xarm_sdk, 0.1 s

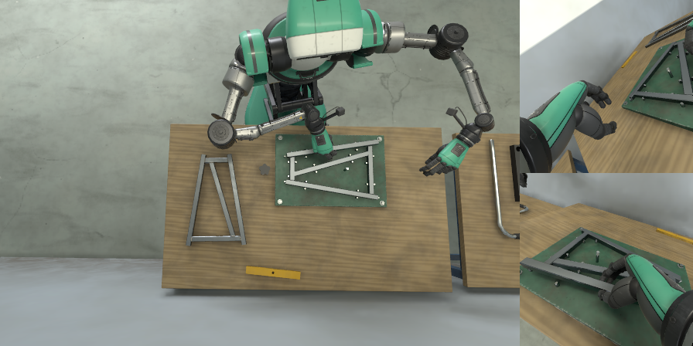R 434 58 63, 8 47 -88, 100 -8 5, 15, tips 14 31 124, 23 60 126, 6 61 125, -10 43 56, -22 42 51. L 584 357 169, 27 -32 -91, -58 70 -42, 36, tips 15 -21 124, 23 -72 126, 6 -73 126, -10 -41 66, -21 -40 59. Base. Camera 618 -287 1200, -12 3 -99, 19 98 0
right.set_servo_cartesian([434.5, 58.5, 62.5, 176.7, -28.5, 86.9])
right.set_gripper_position(129)
right.move_thumb(14.1, 31.1, 124.0)
right.move_index(23.1, 60.5, 125.6)
right.move_middle(6.1, 60.8, 125.5)
right.move_ring(-10.1, 43.1, 55.8)
right.move_little(-21.8, 41.8, 51.0)
left.set_servo_cartesian([584.2, 357.1, 168.9, -155.1, 0.0, -140.5])
left.set_gripper_position(322)
left.move_thumb(14.6, -20.9, 124.3)
left.move_index(23.4, -72.1, 125.6)
left.move_middle(5.9, -72.5, 125.6)
left.move_ring(-9.6, -40.7, 66.2)
left.move_little(-21.4, -39.5, 59.0)
base.move(0.0, 0.0, 0.0)

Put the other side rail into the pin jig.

right.set_servo_cartesian([433.8, 58.8, 54.2, 176.3, -28.7, 87.1])
right.set_gripper_position(0)
right.move_thumb(17.0, 53.0, 116.1)
right.move_index(22.3, 48.5, 121.6)
right.move_middle(5.2, 49.9, 120.3)
right.move_ring(-10.3, 43.4, 55.6)
right.move_little(-21.4, 41.8, 50.9)
left.set_servo_cartesian([584.0, 356.9, 169.1, -155.1, 0.0, -140.5])
left.move_thumb(14.7, -20.7, 124.3)
left.move_index(23.4, -72.0, 125.6)
left.move_middle(5.8, -72.6, 125.5)
left.move_ring(-9.6, -40.8, 66.4)
left.move_little(-21.2, -39.5, 58.4)
base.move(0.0, 0.1, 0.0)
